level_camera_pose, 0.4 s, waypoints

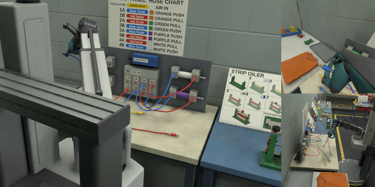R -356 394 1415, -52 85 -9, -10 4 99, 0, tips 19 36 104, 19 59 103, 7 32 69, -8 29 63, -17 31 55. Base. Camera 719, 2 38 93, 100 -4 0
R411598604448585491490504599000t500500500i500500500m500500500r500500500l500500500 B500500500

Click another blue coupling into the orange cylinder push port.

Rt500513492i503488492r500499498l501500501 B492551499
